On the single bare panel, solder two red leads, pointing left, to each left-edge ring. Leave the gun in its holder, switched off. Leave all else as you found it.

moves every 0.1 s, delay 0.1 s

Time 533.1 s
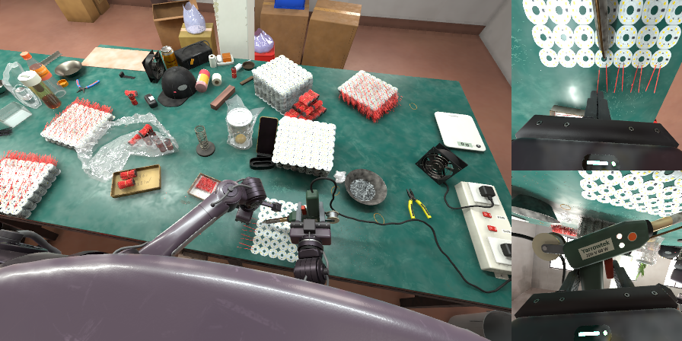C558 R544670325516522596404526510054e588617227 L491701325483598505472500404000e437622262 E512558

hold
hold
hold
R497499501 L501502497
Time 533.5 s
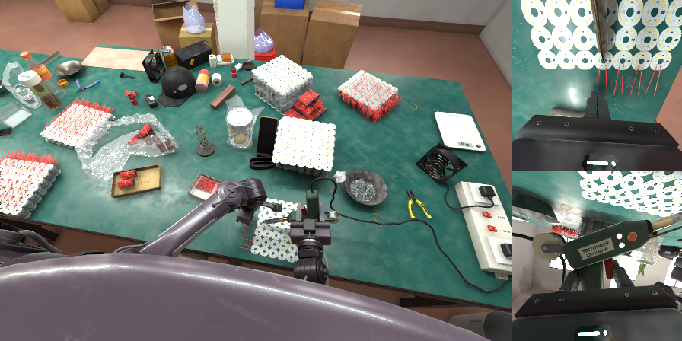C558 R544670325516522596404526510054e588617227 L491701324484599505472500404000e437622262 E512558

R496500503 L502504495500501500500
R496501503 L501504495
R497501501 L500502498
R498503500 L500501499
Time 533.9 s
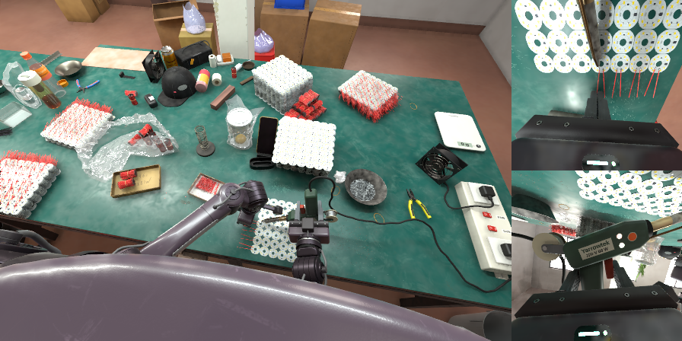C558 R543670326516522596404526510054e587618228 L492703323484598505471500404000e437622262 E512558

R499506499
hold
hold
hold
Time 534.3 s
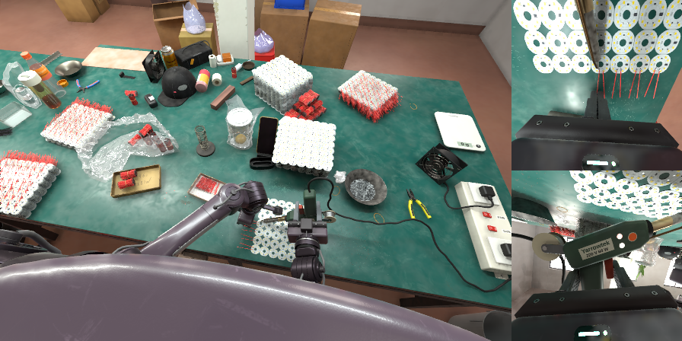C558 R543672326516522596404525510054e586619228 L492703323484599505471500404000e437622263 E512558

hold
hold
hold
hold
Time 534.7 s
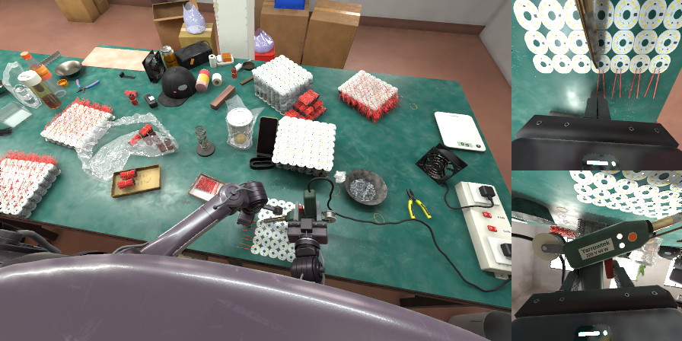C558 R543672326516522596404525510054e586619228 L492703323484599505471500404000e437622262 E512558

hold
hold
R500495499 L500499499
R501491499 L500498500
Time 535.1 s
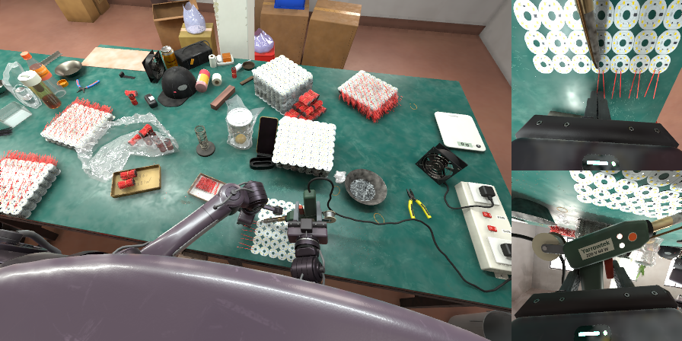C558 R543672326516522596404525510054e586619228 L492703323484599505471500404000e437622262 E512558

R502491500500500499500 L499496503
R501495500 L499495505
R498498500 L499497502
R496500500 L499501498
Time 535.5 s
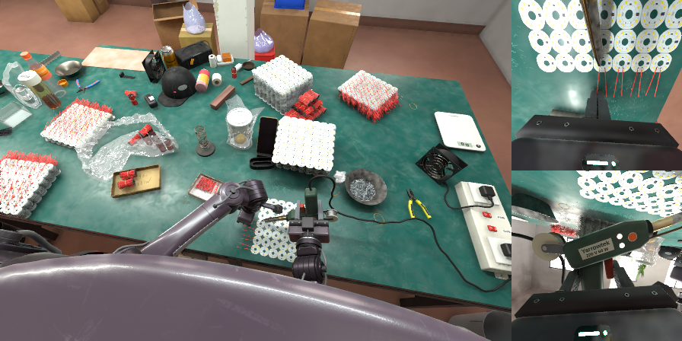C558 R543670326516522596404527510054e587618228 L492702324484599505471500404000e438622263 E512558

R496501499 L499503497
R497502499 L499503498
R498504499
R500506500
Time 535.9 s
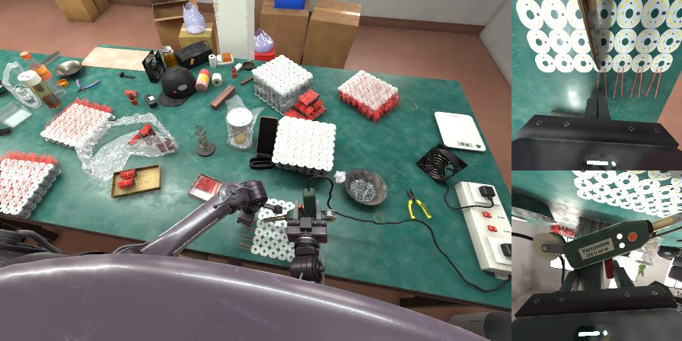C558 R542671326516522596404527510054e585619228 L492703324484599505472500404000e438622263 E512558

R500504500
hold
hold
hold
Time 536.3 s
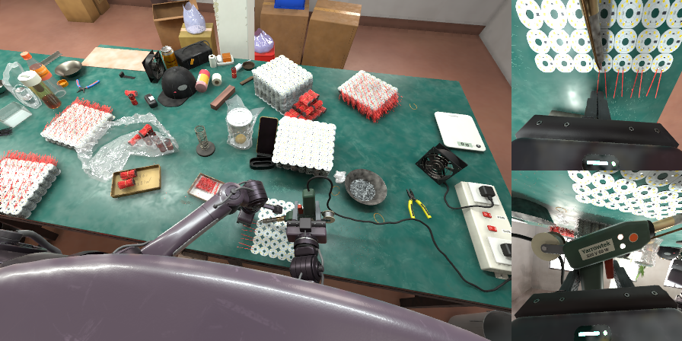C558 R542673327516522596404526510054e585619228 L492703324484599505471500404000e438622263 E512558

hold
hold
hold
hold
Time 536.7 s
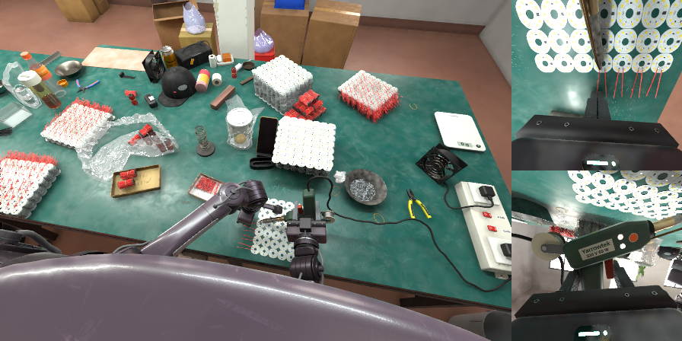C558 R542673327516522596404526510054e585619228 L492703324484599505471500404000e438622263 E512558

hold
R501494499 L499499498
R502490498 L500498498
R502490498 L499496501
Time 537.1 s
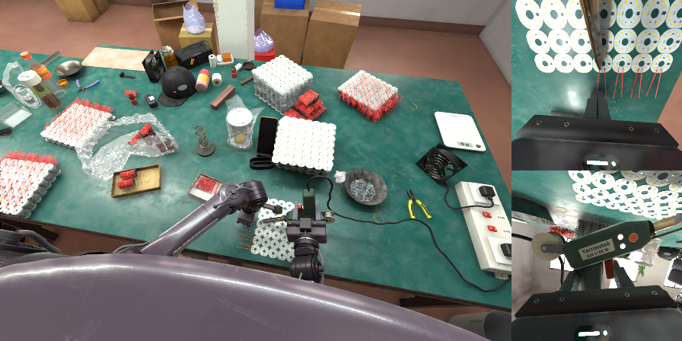C558 R542672326516522596404526510054e586619228 L492703324484599505471500404000e438622263 E512558

R502494499 L499496502
L499498499
R498500500 L499500497
R497501499 L499502497
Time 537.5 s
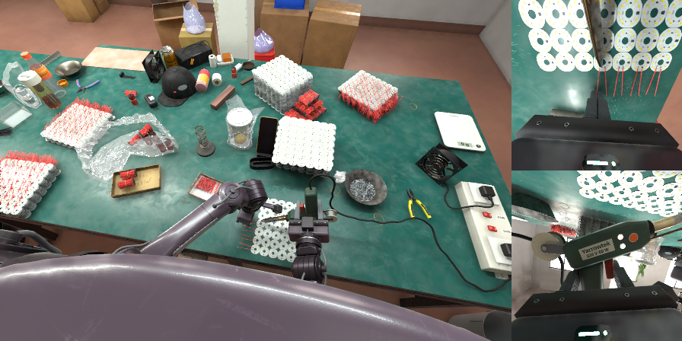C558 R543670326516522596404527510054e587618227 L492702324484599505471500404000e438622262 E512558

R497502499 L499503498
R498505498
R499508498
R499505498
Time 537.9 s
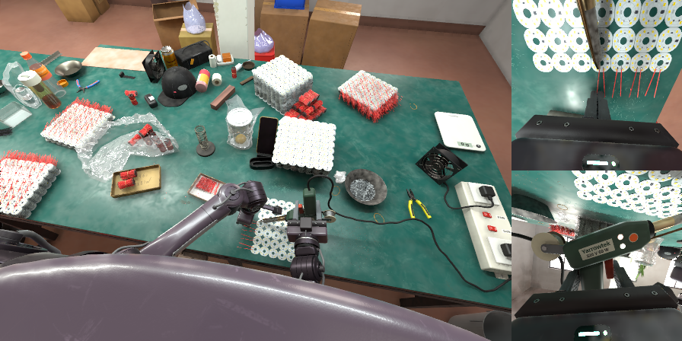C558 R542671326516522596404527510054e586619227 L491703323484599505472500404000e437622262 E512558

hold
hold
hold
hold
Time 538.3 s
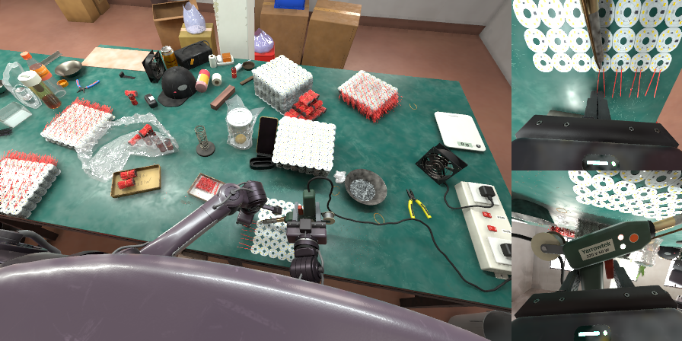C558 R542673326516522596404525510054e585619227 L491703323484599505472500404000e437622262 E512558

hold
hold
hold
hold
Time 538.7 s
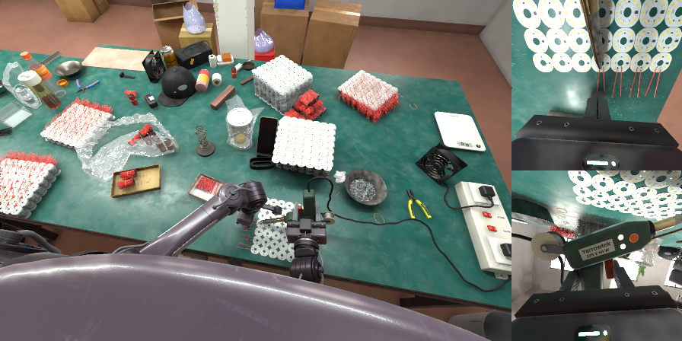C558 R542673326516522596404525510054e585619227 L491703323484599505471500404000e437622262 E512558

hold
hold
hold
hold
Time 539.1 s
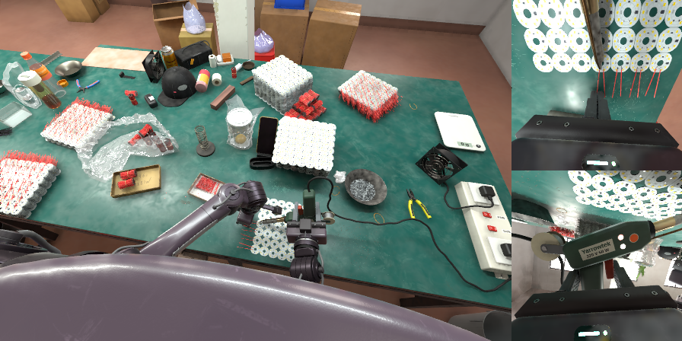C558 R542673326516522596404525510054e585619227 L491703323484599505471500404000e437622262 E512558

hold
hold
hold
hold
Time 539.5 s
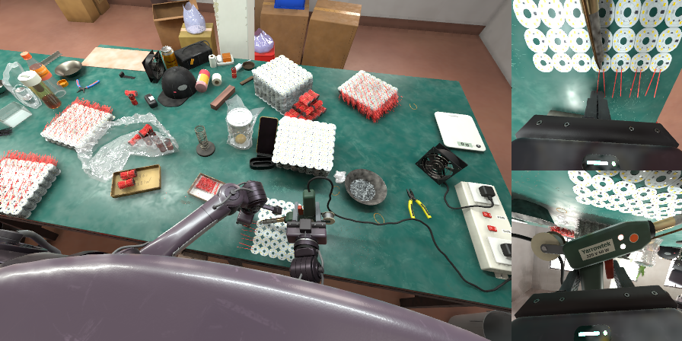C558 R542673326516522596404525510054e585619227 L491703323484599505471500404000e437622262 E512558

hold
hold
hold
hold
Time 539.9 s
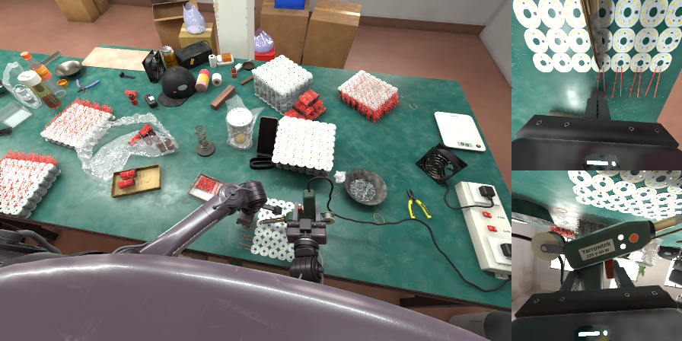C558 R542673326516522596404525510054e585619227 L491703323484599505471500404000e437622262 E512558

hold
hold
hold
hold
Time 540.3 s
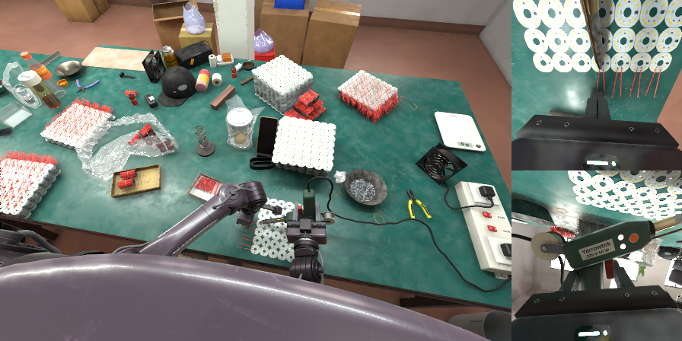C558 R542673326516522596404525510054e585619227 L491703323484599505471500404000e437622262 E512558

hold
hold
hold
hold
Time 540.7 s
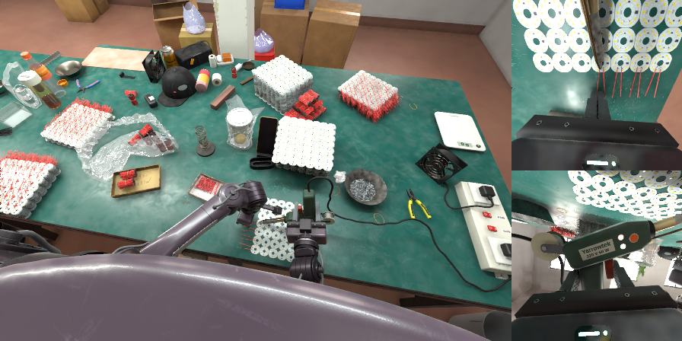C558 R542673326516522596404525510054e585619227 L491703323484599505471500404000e437622262 E512558

R500496500
R501493500
R503492501 L500500500
R503495502
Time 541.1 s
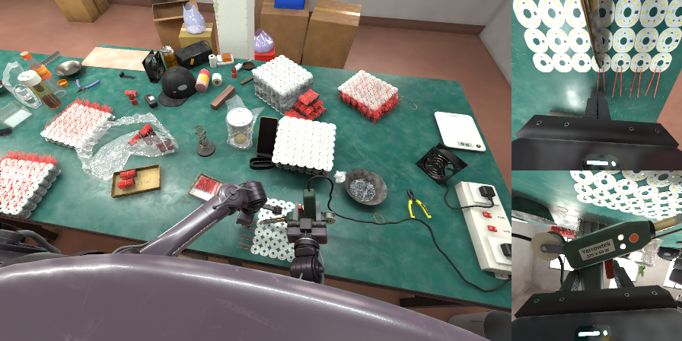C558 R542672326516522596404527510054e586619227 L491703323484599505471500404000e437622262 E512558

L500500500
hold
hold
R500498499
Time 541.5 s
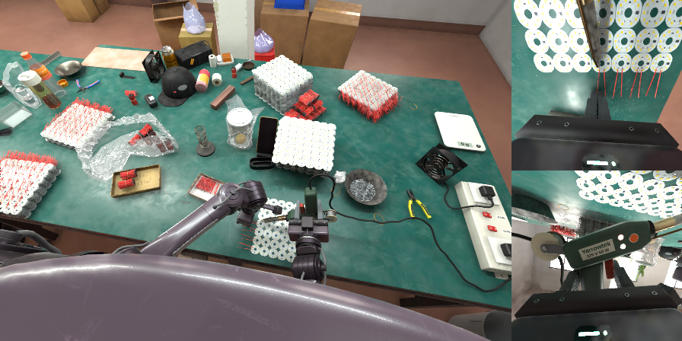C558 R543671327516522596404527510054e586618227 L492703324484599505471500404000e437622262 E512558

hold
hold
hold
R499500500 L500500500
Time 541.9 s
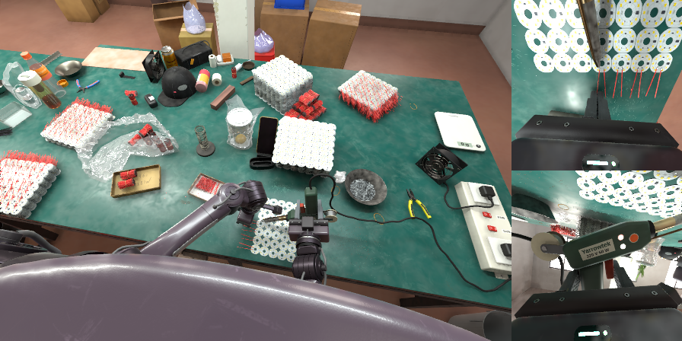C558 R543671327516522596404527510054e587618227 L492703324484599505471500404000e437622263 E512558

R498501500e500500505 L501500500
R499502500
R500503499
R500502499 L500499499
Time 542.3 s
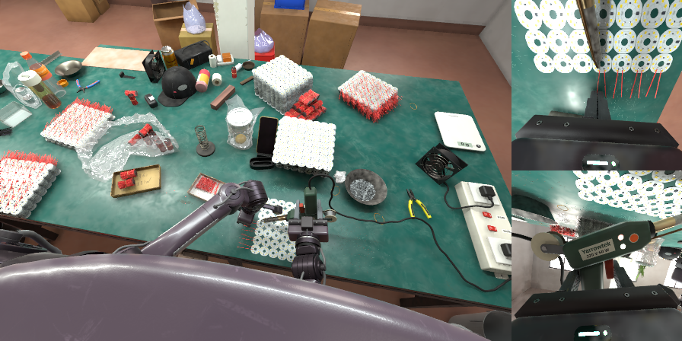C558 R543672327516522596404527510054e586618229 L492703324484599505471500404000e438622263 E512558

R499501499
hold
R499500499
hold
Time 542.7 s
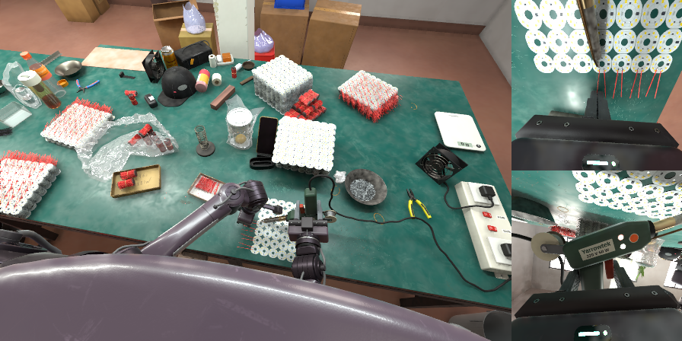C558 R543672327516522596404526510054e586618229 L492703324483598505471500404000e438622263 E512558

hold
hold
hold
hold
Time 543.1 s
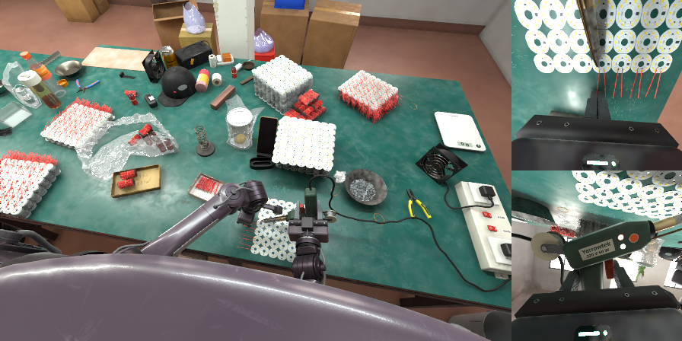C558 R544672327516522596404526510054e586618229 L492703324483598505471500404000e438622263 E512558

hold
hold
hold
hold
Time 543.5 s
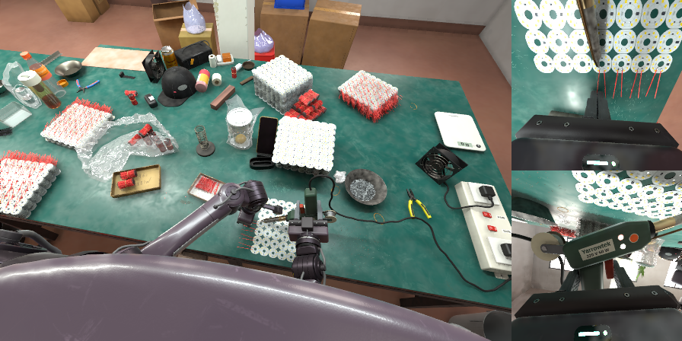C558 R544672327516522596404526510054e586618229 L492703324483598505471500404000e438622263 E512558

hold
hold
hold
hold
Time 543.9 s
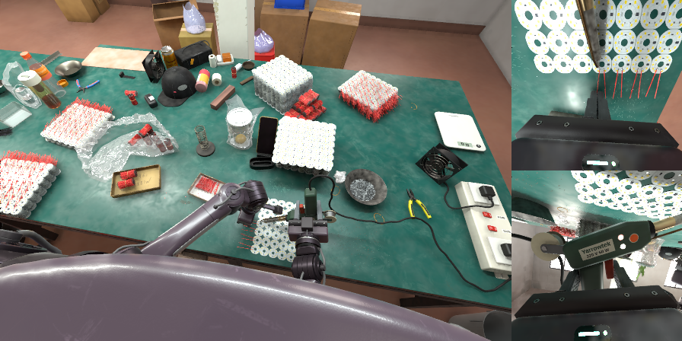C558 R543673327516522596404526510054e586619228 L492703324484599505471500404000e438622263 E512558

hold
hold
hold
hold
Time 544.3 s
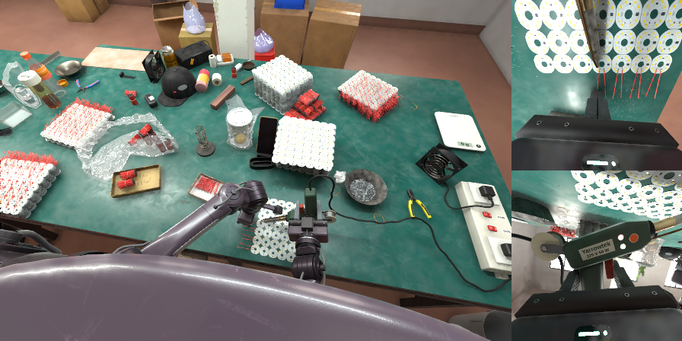C558 R543673327516522596404526510054e586619228 L492703324484599505471500404000e438622263 E512558

hold
hold
hold
hold
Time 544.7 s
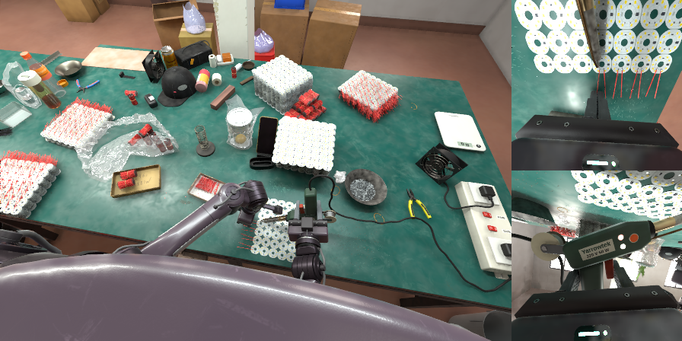C558 R543673327516522596404526510054e586619228 L492703324484599505471500404000e438622263 E512558

hold
hold
hold
hold
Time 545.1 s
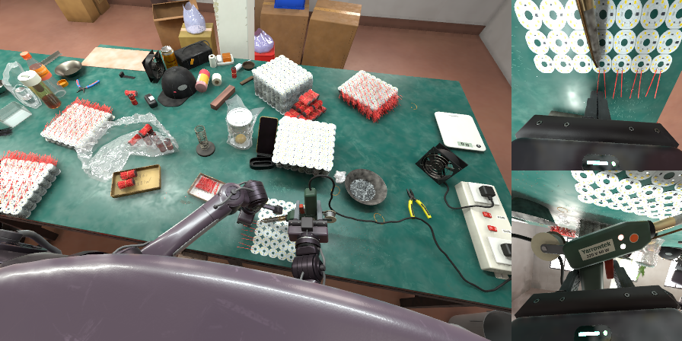C558 R543673327516522596404526510054e586619228 L492703324484599505471500404000e438622263 E512558

hold
hold
hold
hold
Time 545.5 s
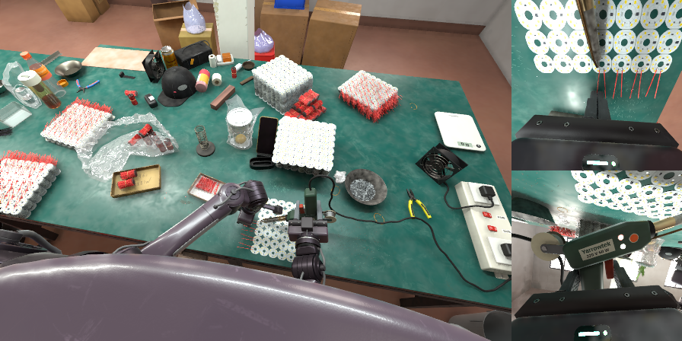C558 R543673327516522596404526510054e586619228 L492703324484599505471500404000e438622263 E512558

hold
hold
R499498499
R499496499
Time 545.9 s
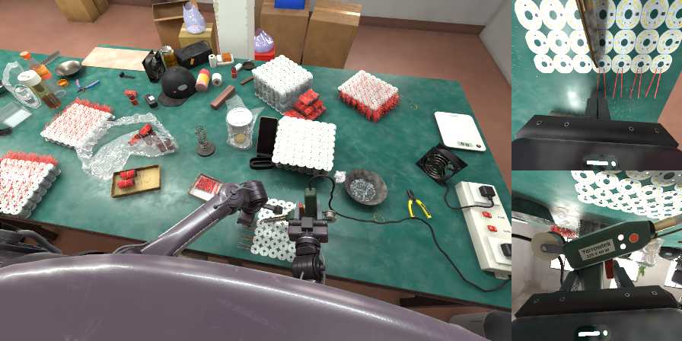C558 R543673327516522596404526510054e586619228 L492703324484599505471500404000e438622263 E512558

R497495499
R496496499
R497499499
R498501499
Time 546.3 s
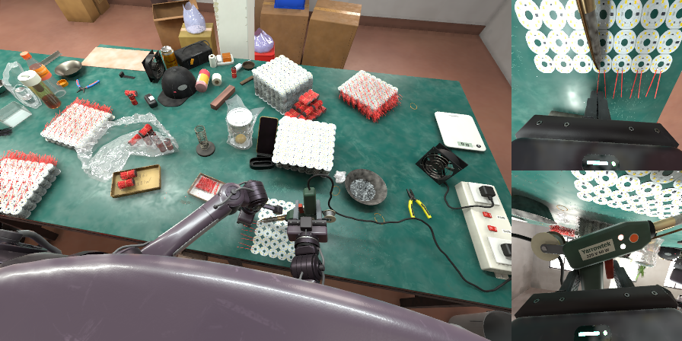C558 R542672327516522596404527510054e586619228 L492703324484599505471500404000e438622263 E512558

R499502499
R499503499
hold
hold
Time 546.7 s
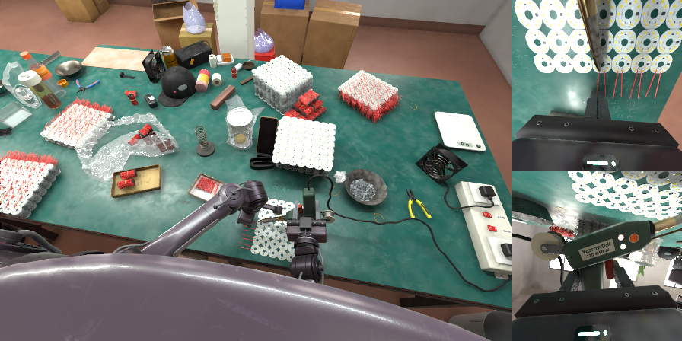C558 R542673327516522596404526510054e585619228 L492703324483598505472500404000e438622263 E512558

hold
hold
hold
hold
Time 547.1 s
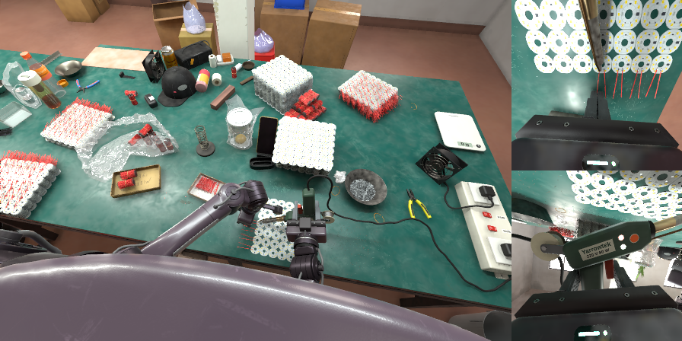C558 R542673327516522596404526510054e585619228 L492703324483598505472500404000e438622263 E512558

hold
hold
hold
hold
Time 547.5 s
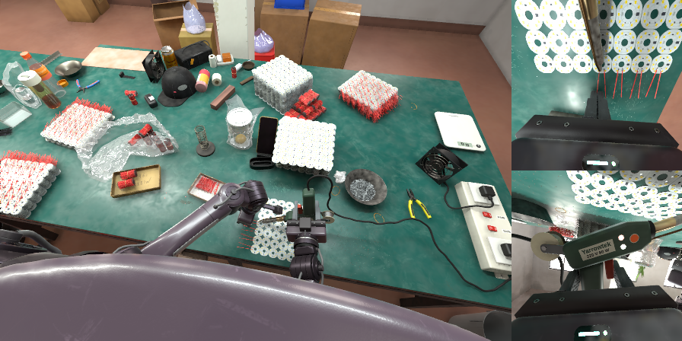C558 R542673327516522596404525510054e585619228 L492703324484598505472500404000e438622263 E512558

hold
hold
hold
hold
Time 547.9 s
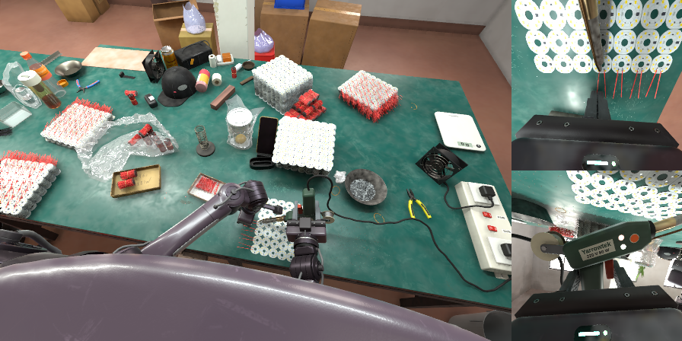C558 R542673327516522596404525510054e585619228 L492703324484598505472500404000e438622263 E512558

hold
hold
hold
hold
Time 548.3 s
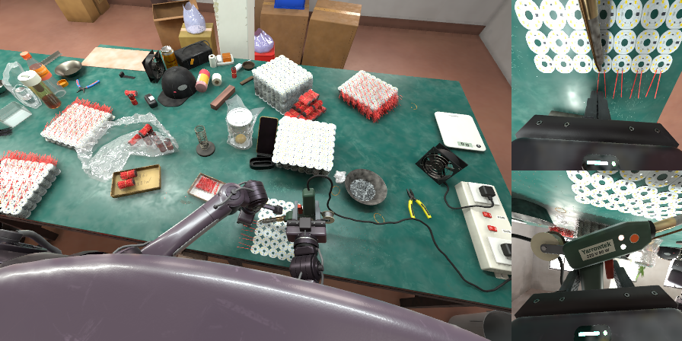C558 R542673327516522596404525510054e585619228 L492703324484598505472500404000e438622263 E512558

hold
hold
hold
hold
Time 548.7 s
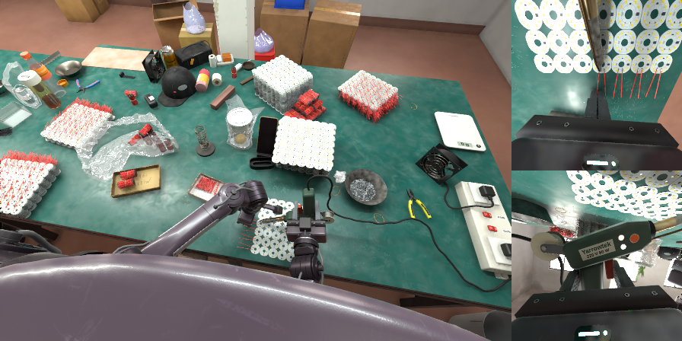C558 R542673327516522596404526510054e585619228 L492703324484598505472500404000e438622263 E512558

hold
hold
hold
hold
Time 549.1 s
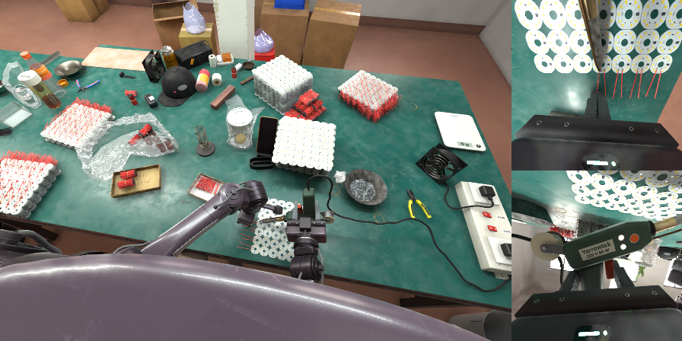C558 R542673327516522596404526510054e585619228 L492703324484598505472500404000e438622263 E512558

hold
hold
hold
hold
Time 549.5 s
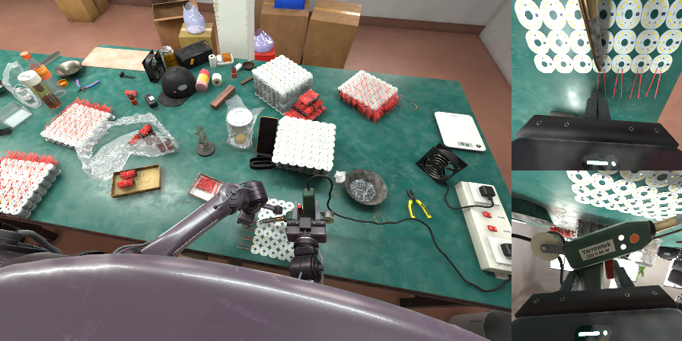C558 R542673327516522596404526510054e585619228 L492703324484598505472500404000e438622263 E512558

hold
hold
hold
R502499499
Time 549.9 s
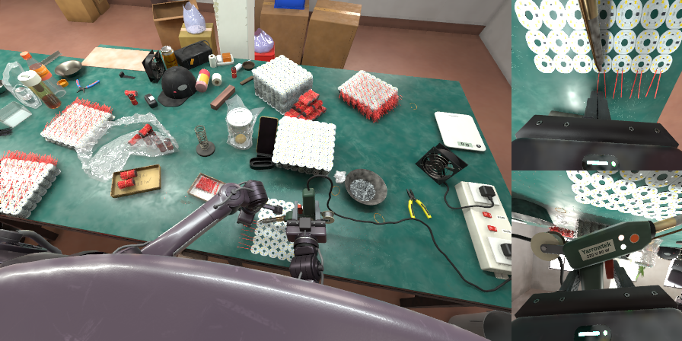C558 R542673327516522596404526510054e585619228 L492703324484598505472500404000e438622263 E512558

R503499499
hold
R501499500
hold
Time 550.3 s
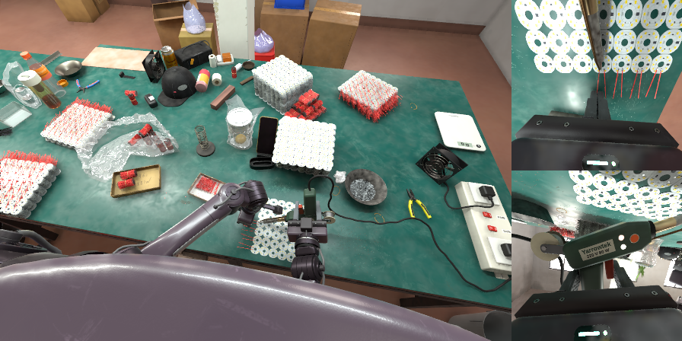C558 R543673327516522596404525510054e586619228 L492703324484599505472500404000e438622263 E512558

hold
hold
R500499500
hold
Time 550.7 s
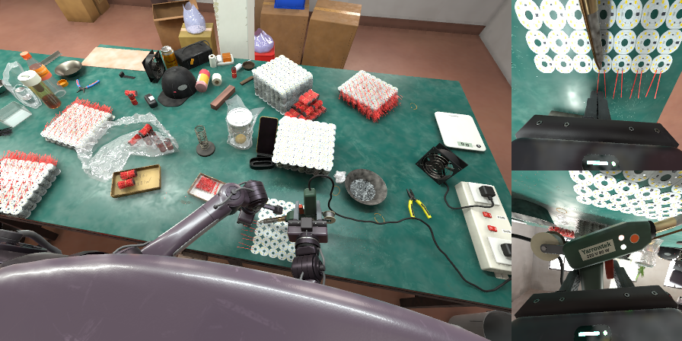C558 R543673327516522596404525510054e586619228 L492703324484599505472500404000e438622263 E512558

hold
hold
hold
hold
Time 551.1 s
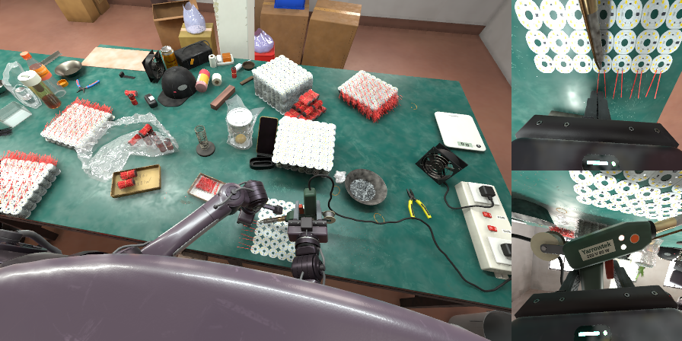C558 R543673327516522596404526510054e586619228 L492703324484598505472500404000e438622263 E512558

hold
hold
hold
hold
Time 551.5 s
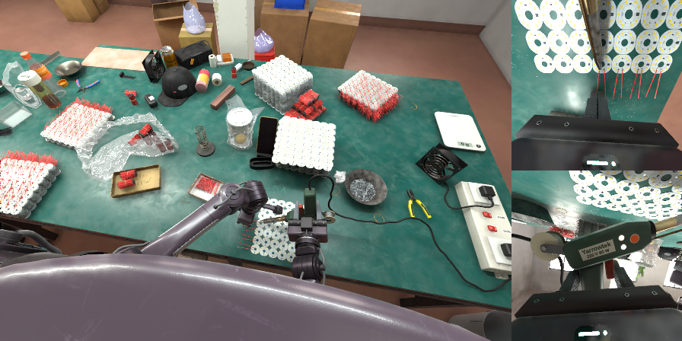C558 R543673327516522596404526510054e586619228 L492703324484598505472500404000e438622263 E512558

hold
hold
hold
hold
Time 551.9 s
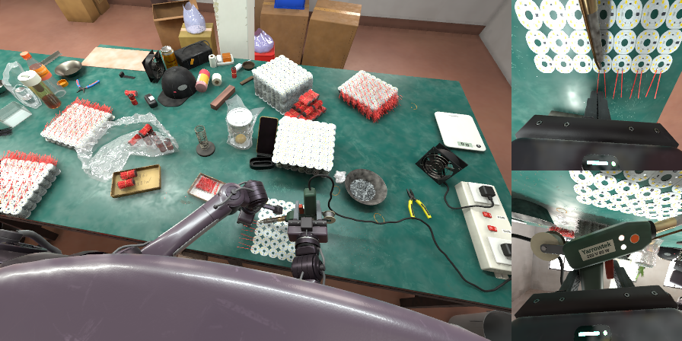C558 R543673327516522596404526510054e586619228 L492703324484598505472500404000e438622263 E512558

hold
hold
hold
hold
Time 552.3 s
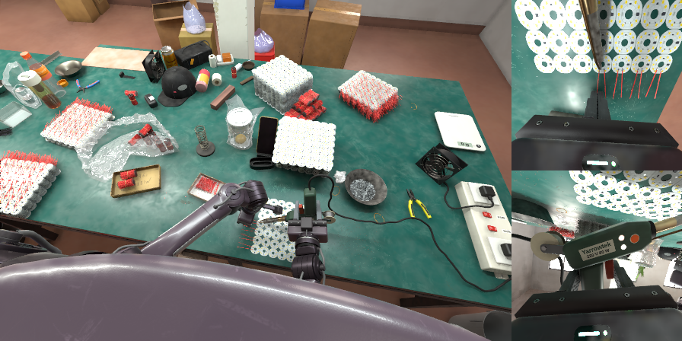C558 R543673327516522596404526510054e586619228 L492703324484598505472500404000e438622263 E512558

hold
hold
hold
hold
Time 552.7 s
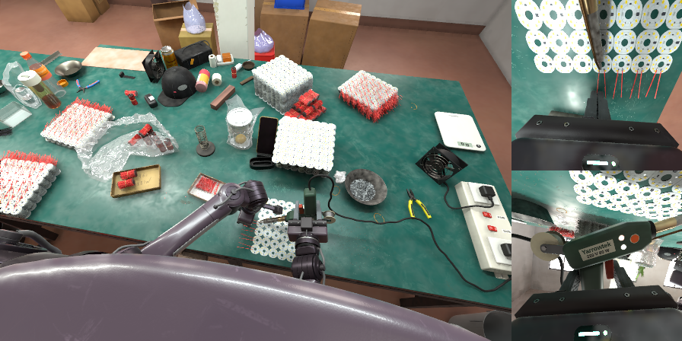C558 R543673327516522596404526510054e586619228 L492703324484598505472500404000e438622263 E512558

hold
hold
hold
hold
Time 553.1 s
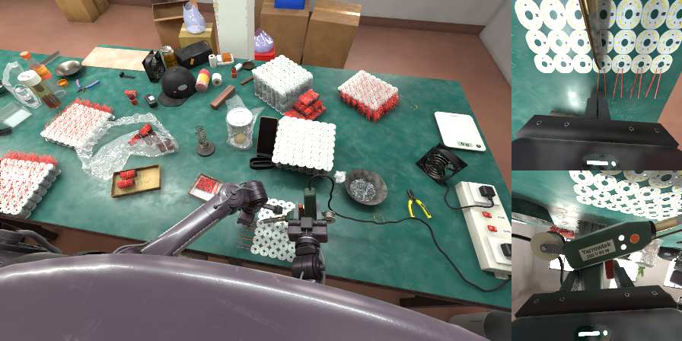C558 R543673327516522596404526510054e586619228 L492703324484598505472500404000e438622263 E512558

R501495499
R503492499
R505492499
R507493498
